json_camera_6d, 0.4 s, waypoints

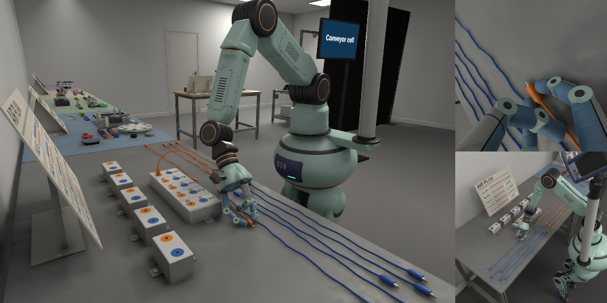R 56 174 701, 35 88 -31, -42 44 79, 24, tips 0 28 102, 15 6 146, -15 6 145. Base. Camera 390, 1 -95 -30
{"arm": {"position": [0.056, 0.174, 0.701], "rotation": [-0.838, 0.150, -0.524, -0.417, 0.442, 0.794], "gripper": 0.024, "thumb": [0.000, 0.028, 0.102], "index": [0.015, 0.006, 0.146], "middle": [-0.015, 0.006, 0.145]}, "base": [0.000, 0.000, 0.000]}

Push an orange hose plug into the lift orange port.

{"arm": {"position": [0.058, 0.178, 0.701], "rotation": [-0.839, 0.151, -0.523, -0.416, 0.441, 0.795], "gripper": 0.033, "thumb": [0.000, 0.028, 0.102], "index": [0.016, 0.017, 0.149], "middle": [-0.015, 0.016, 0.150]}, "base": [-0.001, 0.000, 0.000]}
